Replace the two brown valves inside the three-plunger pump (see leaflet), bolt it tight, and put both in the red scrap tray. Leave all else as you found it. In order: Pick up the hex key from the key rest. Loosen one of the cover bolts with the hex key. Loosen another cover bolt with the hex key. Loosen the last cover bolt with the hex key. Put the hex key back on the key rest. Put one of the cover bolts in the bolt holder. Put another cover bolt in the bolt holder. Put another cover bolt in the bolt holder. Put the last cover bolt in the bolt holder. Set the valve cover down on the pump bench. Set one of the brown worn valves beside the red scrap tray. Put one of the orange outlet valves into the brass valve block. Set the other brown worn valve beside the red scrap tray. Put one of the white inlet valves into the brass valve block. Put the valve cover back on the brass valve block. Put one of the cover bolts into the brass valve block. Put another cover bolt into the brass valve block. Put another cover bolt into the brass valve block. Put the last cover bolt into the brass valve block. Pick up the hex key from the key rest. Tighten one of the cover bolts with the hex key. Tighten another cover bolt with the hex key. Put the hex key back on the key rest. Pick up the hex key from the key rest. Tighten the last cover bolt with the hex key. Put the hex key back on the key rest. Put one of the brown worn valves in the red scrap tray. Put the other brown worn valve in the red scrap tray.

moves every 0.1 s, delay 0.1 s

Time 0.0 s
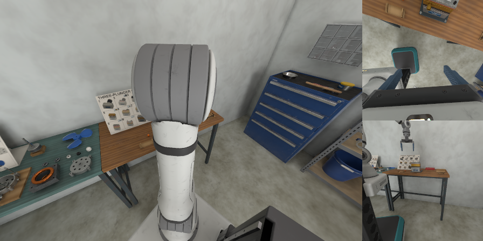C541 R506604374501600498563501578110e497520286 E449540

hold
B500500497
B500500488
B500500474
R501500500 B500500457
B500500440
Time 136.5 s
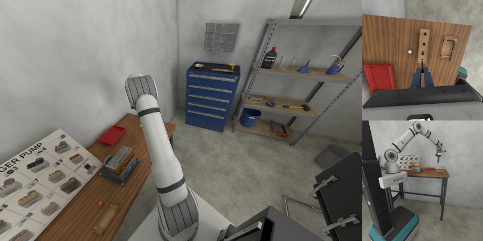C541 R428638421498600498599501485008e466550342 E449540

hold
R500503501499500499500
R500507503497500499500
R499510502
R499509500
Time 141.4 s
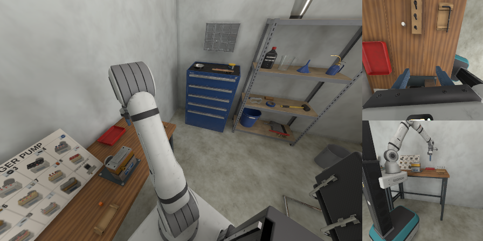C541 R423630385499600498597501477068e469531317 E449540

R492487436500504500500
R492490435500504500500
R491494435500504500500
R491499437500504500500
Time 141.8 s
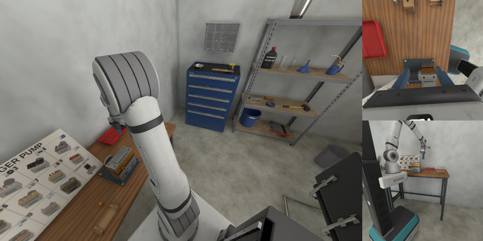C541 R420626359499600499596501472068e475524299 E449540

R493507441499504500500
R495514449499503501500
R497519467499502501500
R498518485
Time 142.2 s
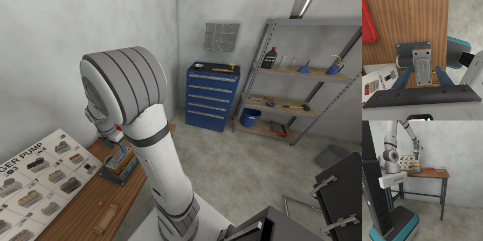C541 R417632339498600499595502467068e478522291 E449540

R499512497
hold
R500500500500500500500
hold
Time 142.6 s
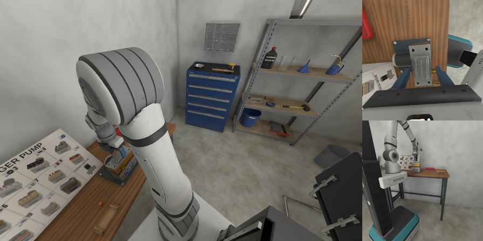C541 R417634338498600498595501467068e477522292 E449540

hold
R499508500
R499515501500499500500
R499517501
R500512501
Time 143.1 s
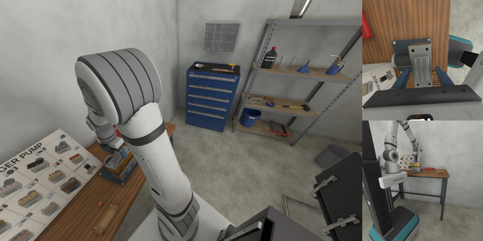C541 R417638339498600498595501468068e474523294 E449540

R500507500
R500505500
hold
hold
